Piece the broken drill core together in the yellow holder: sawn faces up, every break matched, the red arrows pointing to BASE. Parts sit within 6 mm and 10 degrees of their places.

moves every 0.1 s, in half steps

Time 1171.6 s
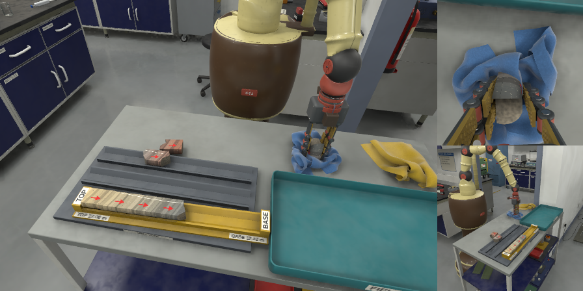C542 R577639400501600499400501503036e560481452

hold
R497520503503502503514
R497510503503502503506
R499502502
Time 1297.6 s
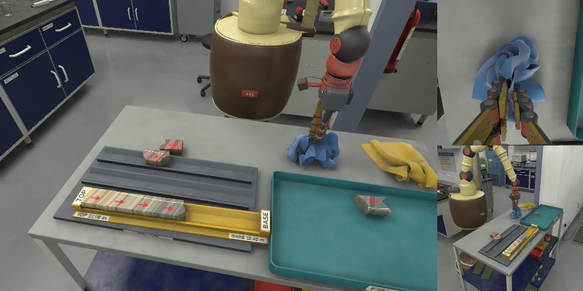C542 R577629402501600501485501401006e561468452

R497546503
R499526502
hold
hold
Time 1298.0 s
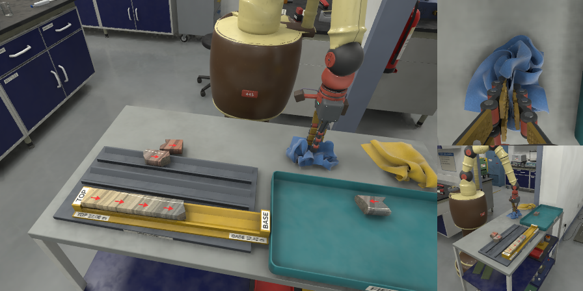C542 R577635402501600500485500401005e562473448

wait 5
R499498502
hold
hold
hold
R497498503500500500540
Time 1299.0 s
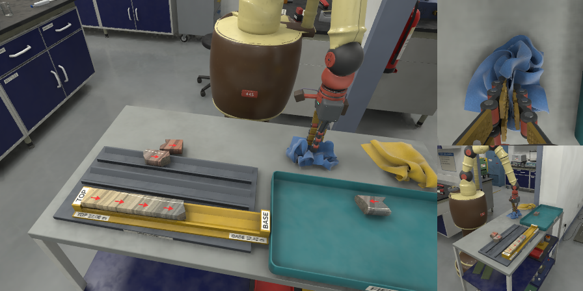C542 R577636402501600500485500401005e562473448

R497498503500500500540
R499498502500500500540
R499496502500500500540
R499496502500500500539
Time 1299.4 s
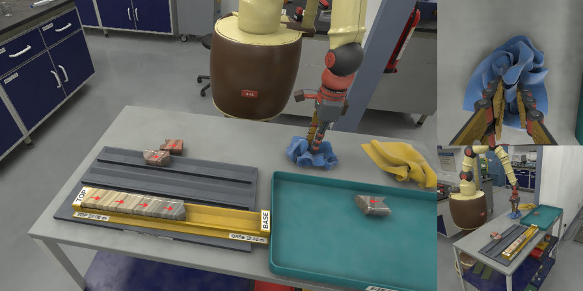C542 R577636402501600500485500401020e562473448

hold
hold
hold
hold
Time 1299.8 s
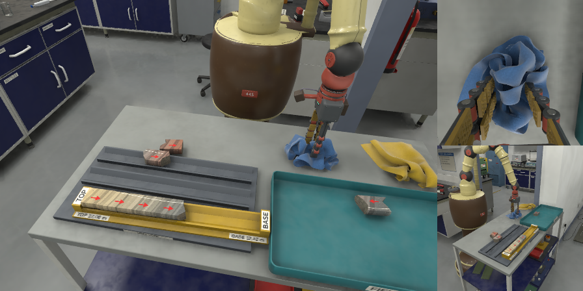C542 R577636402501600500485500401045e562473448

hold
hold
hold
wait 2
R499480502500500500520
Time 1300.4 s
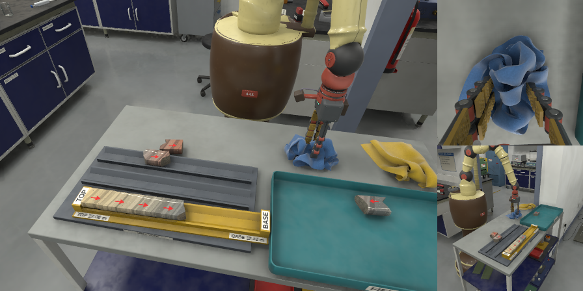C542 R577636402501600500485500401050e562473448

R497462503
R497444503
R497436503
R496432499
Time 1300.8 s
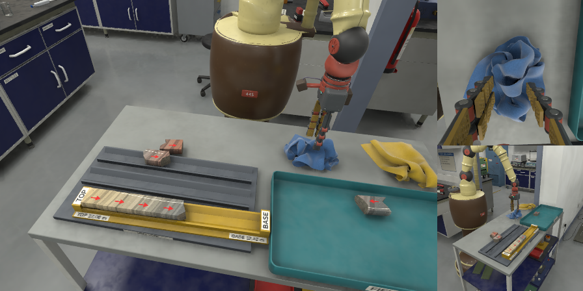C542 R576626403501600500485500401051e560466454

R491436492
R476446475
R460458460
R454470455
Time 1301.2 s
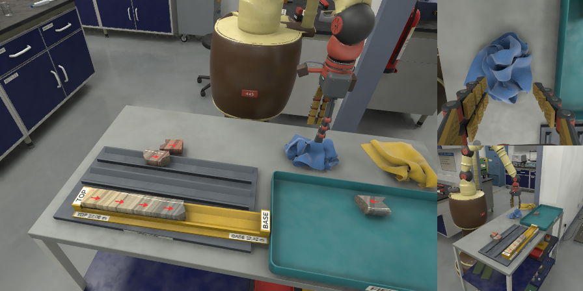C542 R572615398501600500485500401070e556461457

R459480461
R477488478
R491494495
hold
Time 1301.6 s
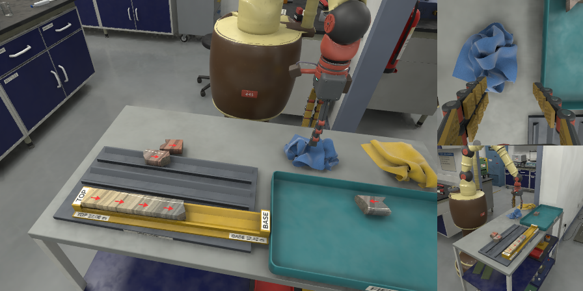C542 R567613392501600501485501401070e553461456

hold
R487498487499500502505
R477500468
R463500447
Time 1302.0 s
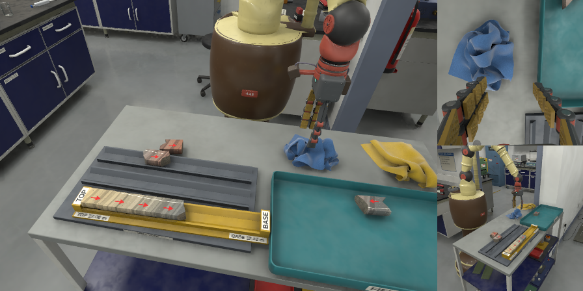C542 R564613389500600500485500401070e552462454

R453498431
R441500423
R438502421498498499497
R441502418
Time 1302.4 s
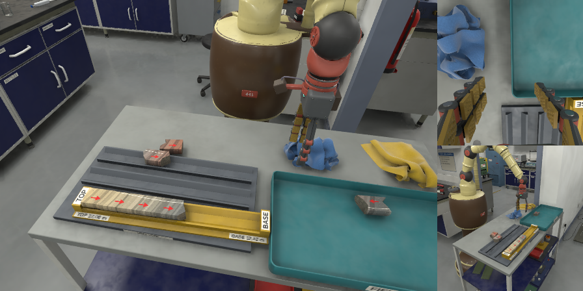C542 R553614373501600501485501401075e546468445

R442500416
R443502418
R442502419
R442504419
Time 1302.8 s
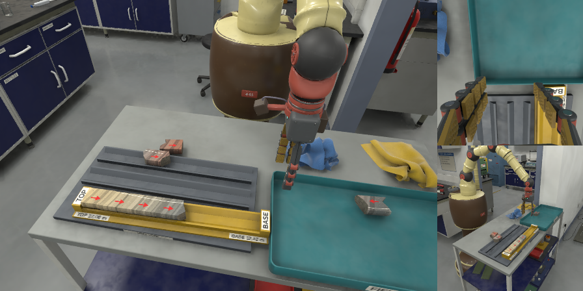C542 R542615355501600501486501401072e540476435

R441508421499498502500
R448522431
R458536445
R469538462
